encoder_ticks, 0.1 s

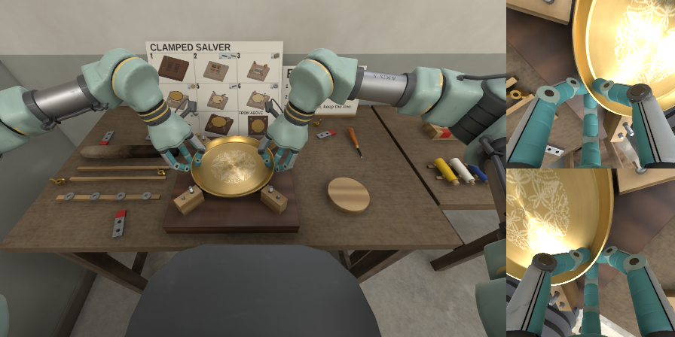R joints 94 30 -90 106 -109 92 -43, 473 -52 883, -1 26 -97, 1 -97 -26, 2, tips 0 -9 145, 7 6 145, -7 5 145. L joints 89 45 -82 109 -113 101 -56, 473 160 884, 0 -26 -97, 2 -97 26, 1, tips 0 11 145, 7 -4 145, -6 -4 145. Torso joints 255. Base. Head 0 49. Camera 105 1 1287, 66 0 -75, 0 -100 0
3121,2393,1028,3249,808,3090,1559,2,0,-9,145,7,6,145,-7,5,145,3058,2562,1120,3288,759,3196,1408,1,0,11,145,7,-4,145,-6,-4,145,255,0,0,2048,2048,2602

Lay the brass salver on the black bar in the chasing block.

3117,2394,1023,3251,802,3086,1559,1,-1,6,137,2,-9,138,0,-10,136,3051,2559,1116,3288,754,3190,1411,2,-1,-5,136,0,11,136,4,11,135,255,0,0,2048,2048,2602
